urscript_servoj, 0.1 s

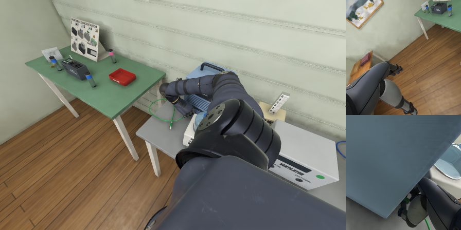R joints 30 68 -56 75 68 -103 -167, 309 -586 32, -4 -27 -96, -100 5 3, 1, tips 17 35 105, 18 58 108, 6 45 63, -10 43 56, -22 42 51. L joints 72 52 -36 134 70 -114 62, 430 221 412, 0 0 -100, -100 0 0, 96, tips 15 12 123, 21 -106 124, 4 -106 125, -13 -107 122, -28 -104 102. Torso joints 772. Base. Head -58 50. Camera 91 -62 680, 34 -55 -76, -85 -53 0
servoj([0.5180, 1.1909, -0.9766, 1.3111, 1.1860, -1.7979, -2.9180]) # right
rq_move(251) # right
set_thumb([0.017, 0.035, 0.105]) # right
set_index([0.018, 0.058, 0.108]) # right
set_middle([0.006, 0.045, 0.063]) # right
set_ring([-0.010, 0.043, 0.056]) # right
set_little([-0.022, 0.042, 0.051]) # right
servoj([1.2527, 0.9053, -0.6314, 2.3328, 1.2218, -1.9903, 1.0830]) # left
rq_move(0) # left
set_thumb([0.015, 0.012, 0.123]) # left
set_index([0.021, -0.106, 0.124]) # left
set_middle([0.004, -0.106, 0.125]) # left
set_ring([-0.013, -0.107, 0.122]) # left
set_little([-0.028, -0.104, 0.102]) # left
set_torso([0.772])
set_base([0.000, 0.000, 0.0000])
set_head([-1.0110, 0.8718])

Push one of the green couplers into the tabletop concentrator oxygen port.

servoj([0.5163, 1.1937, -0.9770, 1.2872, 1.1818, -1.7870, -2.9429]) # right
rq_move(255) # right
set_thumb([0.021, 0.057, 0.092]) # right
set_index([0.024, 0.035, 0.092]) # right
set_middle([0.006, 0.045, 0.062]) # right
set_ring([-0.011, 0.043, 0.056]) # right
set_little([-0.021, 0.042, 0.051]) # right
servoj([1.2600, 0.8942, -0.6384, 2.3318, 1.2190, -1.9983, 1.0895]) # left
set_base([0.000, 0.000, -0.0002])
set_head([-1.0085, 0.8712])
